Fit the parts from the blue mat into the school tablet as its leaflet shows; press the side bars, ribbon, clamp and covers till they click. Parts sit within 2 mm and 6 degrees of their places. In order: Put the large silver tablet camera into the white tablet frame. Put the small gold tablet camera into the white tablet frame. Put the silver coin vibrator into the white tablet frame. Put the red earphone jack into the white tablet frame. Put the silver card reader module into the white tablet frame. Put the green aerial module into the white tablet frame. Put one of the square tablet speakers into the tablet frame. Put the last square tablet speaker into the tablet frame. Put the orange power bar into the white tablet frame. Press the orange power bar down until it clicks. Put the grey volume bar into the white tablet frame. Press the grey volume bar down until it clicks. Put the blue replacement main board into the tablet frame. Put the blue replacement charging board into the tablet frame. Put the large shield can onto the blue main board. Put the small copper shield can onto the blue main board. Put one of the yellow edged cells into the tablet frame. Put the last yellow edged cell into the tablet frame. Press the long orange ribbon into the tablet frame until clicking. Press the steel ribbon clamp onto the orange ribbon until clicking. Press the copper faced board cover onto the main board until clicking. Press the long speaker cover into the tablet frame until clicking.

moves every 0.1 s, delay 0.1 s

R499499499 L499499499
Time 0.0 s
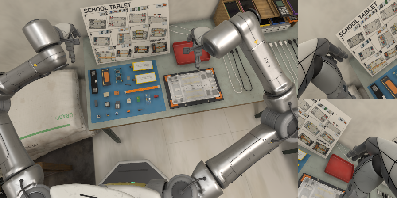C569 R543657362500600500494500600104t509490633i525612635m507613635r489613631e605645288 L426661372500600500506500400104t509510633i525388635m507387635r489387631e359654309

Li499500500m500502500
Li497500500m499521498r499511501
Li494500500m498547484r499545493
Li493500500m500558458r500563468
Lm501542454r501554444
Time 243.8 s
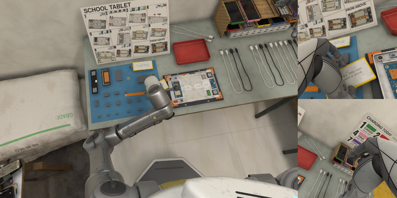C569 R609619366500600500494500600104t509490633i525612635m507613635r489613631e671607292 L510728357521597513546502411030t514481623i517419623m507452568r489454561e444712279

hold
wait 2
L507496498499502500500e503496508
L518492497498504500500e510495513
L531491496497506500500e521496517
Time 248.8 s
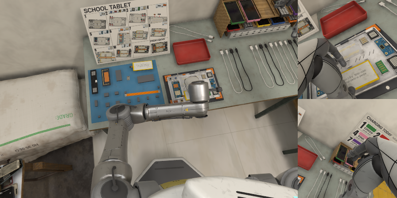C569 R609619366500600500494500600104t509490633i525612635m507613635r489613631e671607292 L557725348521597489519485403032t514483624i516416625m507452575r489457567e469695306

Lr500500503
hold
Lr500500501
Lm500500501
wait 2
Lt500498501i500496501m500500501
Lt503478504i501480503m499501516r500501507
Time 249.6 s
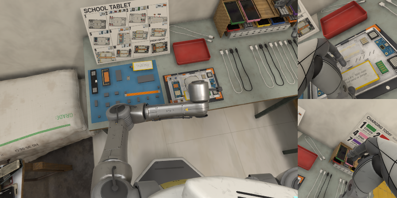C569 R609619366500600500494500600104t509490633i525612635m507613635r489613631e671607292 L557725349521597488519484403032t514483624i516415625m507453580r489456571e469695306

Lt508448500i503452496m497469549r499493534
Lt514426484i506446487m497412547r495450557
Lt513435474i512453477m499390515r493394530
Lt508462477m501418485r493402503
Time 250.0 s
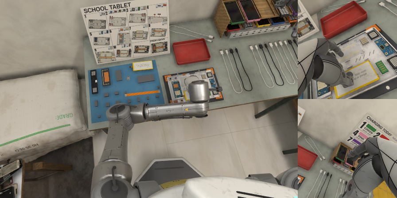C569 R609619366500600500494500600104t509490633i525612635m507613635r489613631e671607292 L557725349521597488519484403024t521436627i519370623m504422631r488448609e469695306

Lm501466481
Li500502502m500493494r499487491
Lt499506501i493525521m499523514r500507505
Lt497521498i489559532m499575516r502546518
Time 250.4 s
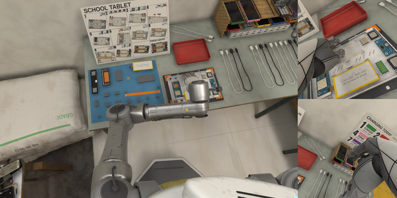C569 R609619366500600500494500600104t509490633i525612635m507613635r489613631e671607292 L557725349521597488519484403039t530398604i528346606m505341616r481351612e469695306

Lt494541489i492587524m501604480r506592497
Lt494545484i497577508m503582451r507591457
Li501543498m502537451r505556447
Lt499513490m501507477r502515465
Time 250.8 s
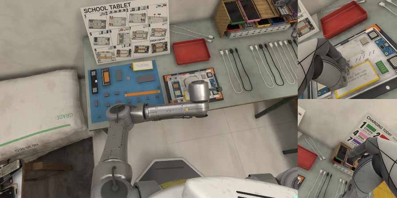C569 R609619366500600500494500600104t509490633i525612635m507613635r489613631e671607292 L557725349521597488519484403000t524437599i517427639m505446605r487442611e469695306

Li500503499
Lt500504498i500505499m500500497r500500494
L500500497502500501500r500499495
L501502493506500503500
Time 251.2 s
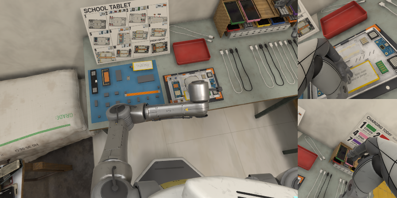C569 R609619366500600500494500600104t509490633i525612635m507613635r489613631e671607292 L557725349521597488519484403000t523450588i518445635m506453582r489457575e469695306

L502504491509500504500i500501500
L501505493510499505500e504500501
L500505496507499504500
L500504498503500502500
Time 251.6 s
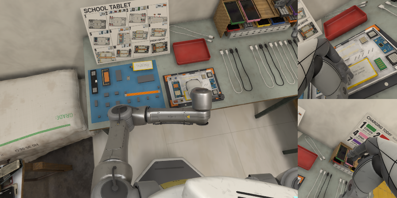C569 R609619366500600500494500600104t509490633i525612635m507613635r489613631e671607292 L558726346515599500520497402000t522452587i519449634m506453580r489456572e470696305

L499502499
L499501499
L499501500
hold
L499501500
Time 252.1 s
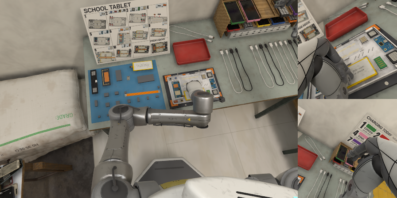C569 R609619366500600500494500600104t509490633i525612635m507613635r489613631e671607292 L558728346513599503520500402000t522452587i519450634m506453580r489456572e470696305

L499501501i500497501
hold
L498501501i499496501
L498500501
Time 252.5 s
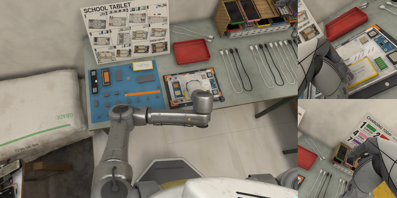C569 R609619366500600500494500600104t509490633i525612635m507613635r489613631e671607292 L558728347513599503520500402000t522452587i519450634m506453580r489456572e470696305

L499500501
L499501501i499495502
L499501499
Li499497501
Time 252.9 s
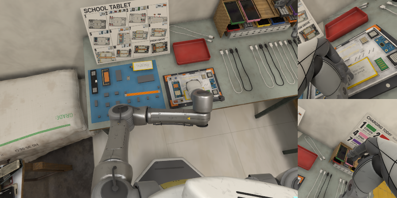C569 R609619366500600500494500600104t509490633i525612635m507613635r489613631e671607292 L558728348513599503520500402000t522453587i519449634m506453580r489456572e470696306

hold
L499501499i500499500
hold
hold
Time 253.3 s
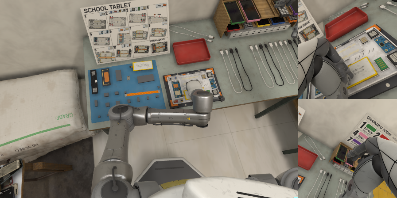C569 R609619366500600500494500600104t509490633i525612635m507613635r489613631e671607292 L558728347514599503520500402000t522452587i519448635m506453580r489456572e470696305

L499499499i499496501
L499496499i499495502
L497491498
L495487498i500503499
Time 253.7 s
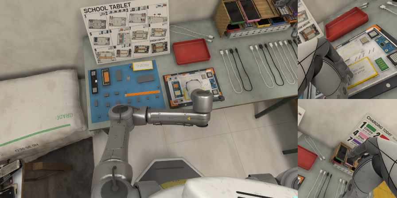C569 R609619366500600500494500600104t509490633i525612635m507613635r489613631e671607292 L558728348513599503520500402000t522452587i518445635m506453580r489456572e470696306

L494487497
L493489496i501504499
Li500502499
L498498498i500501500
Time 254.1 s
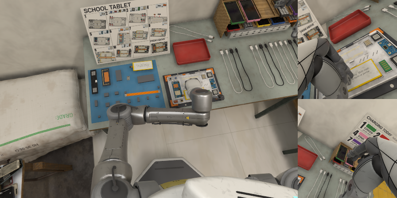C569 R609619366500600500494500600104t509490633i525612635m507613635r489613631e671607292 L555723347514599503520500402000t522452587i518447635m506453580r489456572e468695306

hold
hold
hold
Lt500500502i500497501
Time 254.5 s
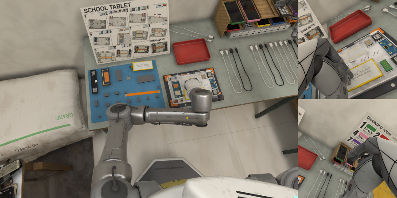C569 R609619366500600500494500600104t509490633i525612635m507613635r489613631e671607292 L555722346513599503520500402000t522452587i518448635m506453580r489456572e468695306

Lt498502519i498482504
Lt493519541i497461504
Lt489543544i498450500
Lt489553526i500458495
